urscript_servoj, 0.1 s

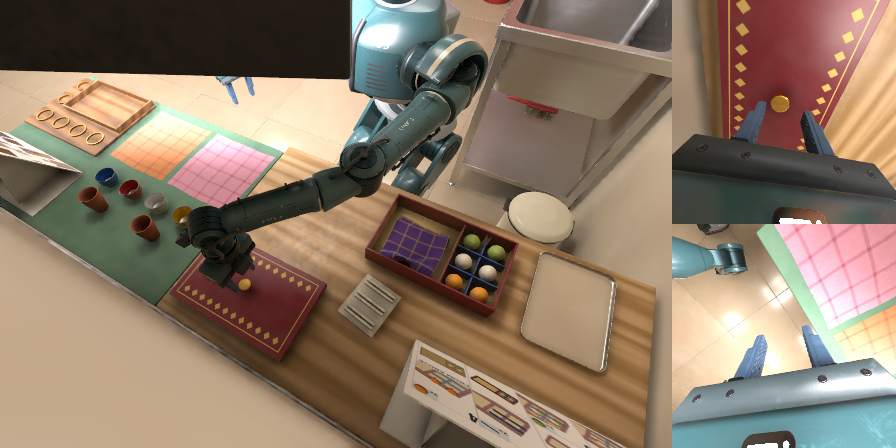R joints 84 73 -80 124 92 -95 -44, 361 -304 111, -1 0 -100, 100 7 -1, 50. L joints 87 15 -81 30 81 -92 -50, 649 232 83, 0 1 -100, -90 -43 0, 50. Torso joints 305. Base. Camera 628 627 785, -28 -46 -85, -81 58 -5
servoj([1.4731, 1.2825, -1.3950, 2.1645, 1.5976, -1.6615, -0.7642]) # right
rq_move(139) # right
servoj([1.5155, 0.2578, -1.4138, 0.5249, 1.4129, -1.5980, -0.8686]) # left
rq_move(139) # left
set_torso([0.305])
set_base([0.000, 0.000, 0.0000])

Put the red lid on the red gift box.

servoj([1.4730, 1.2819, -1.3951, 2.1636, 1.5977, -1.6617, -0.7644]) # right
servoj([1.5043, 0.2443, -1.4136, 0.4927, 1.4086, -1.5824, -0.8868]) # left
set_base([0.000, 0.000, -0.0004])
